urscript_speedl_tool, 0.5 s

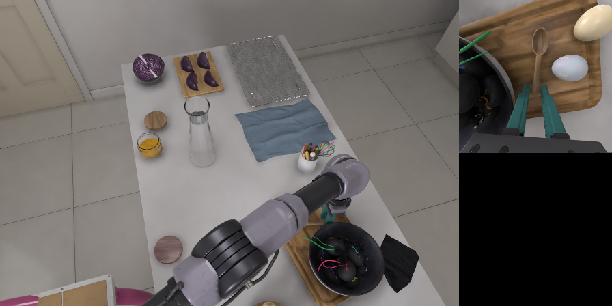R 287 965 414, 1 100 -6, -8 6 99, 20. Camera 1013, 0 82 57, 100 0 0

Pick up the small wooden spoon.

speedl(in_tool([-0.001, 0.001, 0.015, 0.00, 0.00, 0.00]), a=5)
rq_move(191)
